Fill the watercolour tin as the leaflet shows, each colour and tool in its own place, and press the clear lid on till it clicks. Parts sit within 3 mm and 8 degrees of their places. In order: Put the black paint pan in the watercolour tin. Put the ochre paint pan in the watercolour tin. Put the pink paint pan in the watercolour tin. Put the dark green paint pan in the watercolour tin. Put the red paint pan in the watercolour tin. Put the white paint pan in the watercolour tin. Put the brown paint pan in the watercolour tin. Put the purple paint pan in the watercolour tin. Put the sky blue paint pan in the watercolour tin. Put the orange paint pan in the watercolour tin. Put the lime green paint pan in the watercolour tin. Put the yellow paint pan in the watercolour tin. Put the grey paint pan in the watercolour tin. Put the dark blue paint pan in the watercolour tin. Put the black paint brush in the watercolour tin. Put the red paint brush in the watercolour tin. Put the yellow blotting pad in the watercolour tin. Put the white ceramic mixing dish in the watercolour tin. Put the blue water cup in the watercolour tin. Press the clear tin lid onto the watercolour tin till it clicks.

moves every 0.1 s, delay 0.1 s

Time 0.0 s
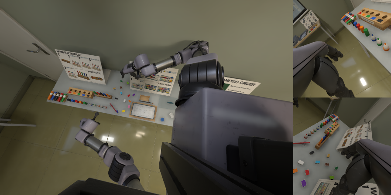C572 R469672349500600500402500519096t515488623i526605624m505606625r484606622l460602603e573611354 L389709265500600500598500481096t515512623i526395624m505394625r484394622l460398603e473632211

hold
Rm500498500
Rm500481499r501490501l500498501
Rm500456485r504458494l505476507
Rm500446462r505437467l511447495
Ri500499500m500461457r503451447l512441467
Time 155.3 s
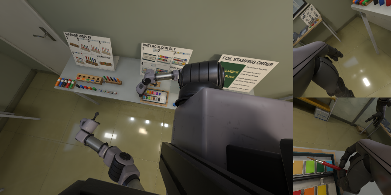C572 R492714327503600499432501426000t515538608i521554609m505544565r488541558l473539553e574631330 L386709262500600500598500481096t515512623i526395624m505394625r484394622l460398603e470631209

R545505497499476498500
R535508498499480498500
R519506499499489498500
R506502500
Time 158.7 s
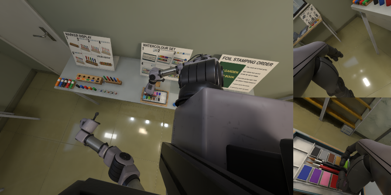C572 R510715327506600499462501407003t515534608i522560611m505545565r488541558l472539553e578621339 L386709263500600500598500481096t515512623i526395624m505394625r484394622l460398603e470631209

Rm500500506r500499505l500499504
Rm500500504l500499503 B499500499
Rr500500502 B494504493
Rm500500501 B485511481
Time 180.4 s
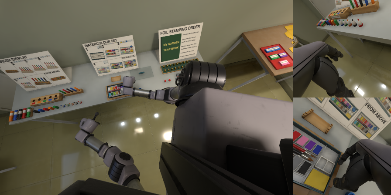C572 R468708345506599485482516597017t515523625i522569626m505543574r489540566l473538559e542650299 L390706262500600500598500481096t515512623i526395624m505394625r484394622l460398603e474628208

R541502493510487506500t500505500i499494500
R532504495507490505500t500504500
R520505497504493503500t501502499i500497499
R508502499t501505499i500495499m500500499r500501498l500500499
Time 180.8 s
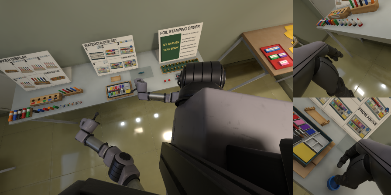C572 R483709343501600499464502593007t515530625i522561626m505543574r489540566l473538559e567647295 L390706262500600500598500481096t515512623i526395624m505394625r484394622l460398603e474628208

Rt500502500i500501500m500500501r500501500l500500501
R499500500500500500500i500502500r500500501l500500501
R500501500
hold
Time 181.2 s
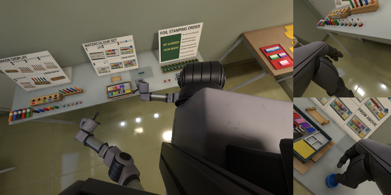C572 R484709343500600500462501593005t515532624i522561625m505543574r489540566l473538560e570646294 L390706262500600500598500481096t515512623i526395624m505394625r484394622l460398603e474628208

R500505500
R500512500
R499516500
R500514500501500500500
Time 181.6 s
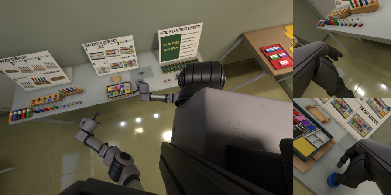C572 R484713343500600499462501593005t515532624i522562625m505543575r489540566l473538560e569646294 L390706262500600500598500481096t515512623i526395624m505394625r484394622l460398603e474628208

R500509500
R500505500
hold
hold
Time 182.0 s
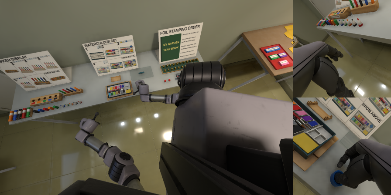C572 R484716343500600500462500593005t515532624i522562625m505543575r489540566l473538560e568647293 L390706262500600500598500481096t515512623i526395624m505394625r484394622l460398603e474628208

Rt500502500
Rt500505500i500497500
hold
Rt500505500i500496500
Rt500504500i500496500
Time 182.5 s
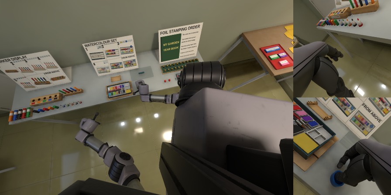C572 R484716343500600500462500593000t515536624i521559625m505543575r489540566l473538560e568647293 L390706262500600500598500481096t515512623i526395624m505394625r484394622l460398603e474628208

Rt500504500i500496500
Rt500504500i500496500
Rt500504500i500496500
Rt500502500i500495500
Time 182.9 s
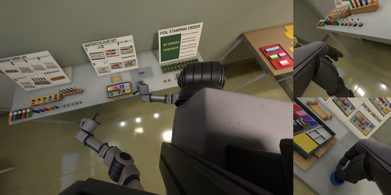C572 R484716343500600500462500593000t515541625i521555626m505543575r489540566l473538560e568647293 L390706262500600500598500481096t515512623i526395624m505394625r484394622l460398603e474628208

Rt501504498i500497498m500500499r500500499l500500499
Rt501505498i500497498m500500497r500500497l500500497
Rt501508498i500496498
Rt500506499i499495499m500500497r500500497l500500497
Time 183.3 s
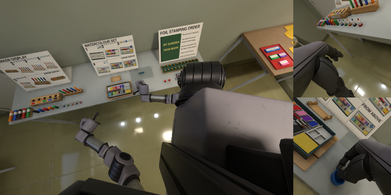C572 R484716343500600500462500593000t515542624i521554625m505543573r489540564l473538558e568647293 L390706262500600500598500481096t515512623i526395624m505394625r484394622l460398603e474628208

R499498500m500500497r500500497
R494486502500496501500r500501498l500501498
R486474505501491502500
R471476512501484502500
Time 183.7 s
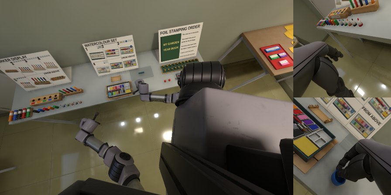C572 R482712343499600501459499591000t514543625i521554626m505543569r489541561l473538555e568647294 L390706262500600500598500481096t515512623i526395624m505394625r484394622l460398603e474628208

R455486516501480502500
R447494519501478503500
R448499519501478503500
R458504516501482503500
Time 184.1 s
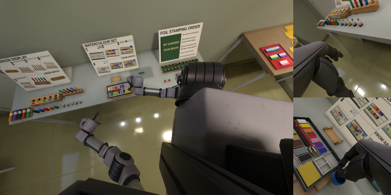C572 R463707350496600501434496575000t514543625i521554626m505543569r489541561l473539555e559647303 L390706262500600500598500481096t515512623i526395624m505394625r484394622l460398603e474629208

R468507511501486502500
R482506506501492502500t502505499i499494498m500501499r500500499
hold
R501501500500500500500
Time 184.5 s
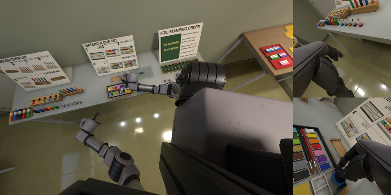C572 R451709355493600502422493562000t514542625i521554626m505544569r488541561l473539555e548647308 L390706262500600500598500481096t515512623i526395624m505394625r484394622l460398603e474629208

hold
hold
R499505500500499500500
R499509500
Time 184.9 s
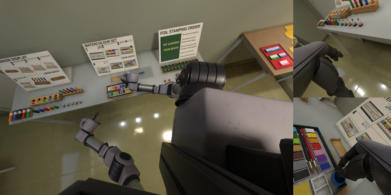C572 R451710355493600502422493562000t515542625i521554626m505544568r488541560l473539555e548647308 L390706262500600500598500481096t515512623i526395624m505394625r484394622l460398603e474628208

R499509501
R500508501
R500506501
R500504500t502504498i500496498
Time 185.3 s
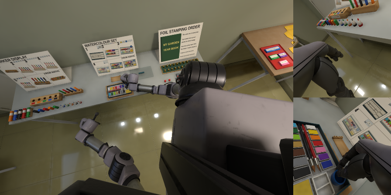C572 R451713355493600502421494561000t515542625i521554626m505544568r488541560l473539555e546648307 L390706262500600500598500481096t515512623i526395624m505394625r484394622l460398603e474628208

Rt501501500i500499500
Rt500499500i500501500
hold
Rt500499500i500501500
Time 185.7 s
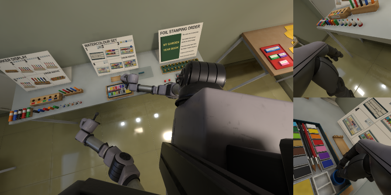C572 R451714355493600502421493561000t515541625i521555626m505544568r488541560l473539555e546648307 L390706262500600500598500481096t515512623i526395624m505394625r484394622l460398603e474628208

Rt500499500
Rt500497500i500504500
Rt500493499i501507499m500500502r500500502l500500501
Ri501508499m500500504r500499504l500499503
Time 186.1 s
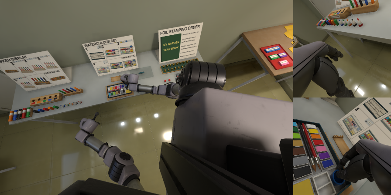C572 R451714355493600502421493561000t515539625i521556626m505544568r488541560l473539555e546648307 L390706262500600500598500481096t515512623i526395624m505394625r484394622l460398603e474628208

Rt501496499i501508500m500500504r500499504l500499504
Rm500500503r500500503
R499497501t500501500i500507502m500500502r500500502
R500493501l500500501
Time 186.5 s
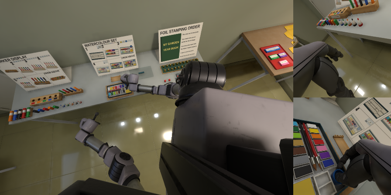C572 R451714355493600502421494561002t515534624i522559624m505544573r489540565l473538559e546648307 L390706262500600500598500481096t515512623i526395624m505394625r484394622l460398603e474628208

R500490502i501507502
R500489502i500505502
R500494500i500500501
Ri499495500
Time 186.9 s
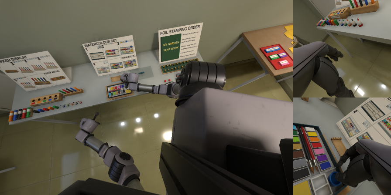C572 R451710355493600502421493561005t515535624i522566626m505544574r489540566l473538560e547647308 L390706262500600500598500481096t515512623i526395624m505394625r484394622l460398603e474629208

R501500500i499493499
hold
hold
R499498500
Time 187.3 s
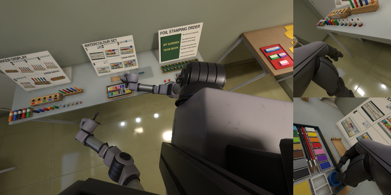C572 R451710355493600502421493561001t515535624i521559626m505544574r489540566l473538560e547647308 L390706262500600500598500481096t515512623i526395624m505394625r484394622l460398603e474628208

R499495500
hold
hold
hold
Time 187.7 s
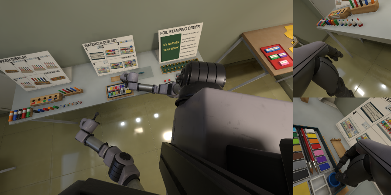C572 R451709355493600502421493561001t515535624i521559625m505544574r489540566l473538560e548647308 L390706262500600500598500481096t515512623i526395624m505394625r484394622l460398603e474628208

hold
Rt500495501i501507502m500499505
Rt500481503i502522503m500505523
Rt500465502i503533502m500528544
Rt500461498i503534498m500552543
Rt500472495i502525495m500554524
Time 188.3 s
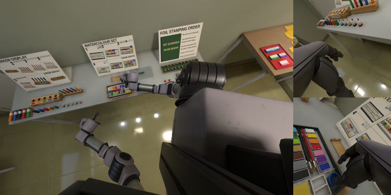C572 R451709355493600502421493561035t515516627i523581629m505550601r489540566l473538560e548647308 L390706262500600500598500481096t515512623i526395624m505394625r484394622l460398603e474628208

Rm500532505
Rm500515500
Rm500506500
hold
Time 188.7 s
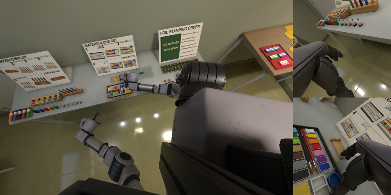C572 R451709355493600502421493561096t515489623i525601626m505603625r489540566l473538560e548647308 L390706262500600500598500481096t515512623i526395624m505394625r484394622l460398603e474628208

hold
hold
hold
R512500510500505499500t500510502i500499500m500497500
R524499520499511499500t500514502i500496500m500493500
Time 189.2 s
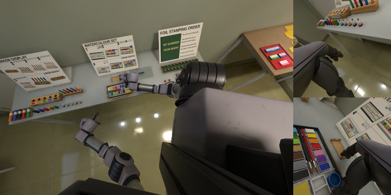C572 R451709355493600502421493561096t515488623i525601626m505606625r489540566l473538560e548647308 L390706262500600500598500481096t515512623i526395624m505394625r484394622l460398603e474628208

R534499528499516498500t500515501i499493499m500490500
R538500531499518498500t500512500i500496498m500489500
R539500533499519498500t500511500i500497498m500489500
R540499534499519498500t500511500i500496499m500490500
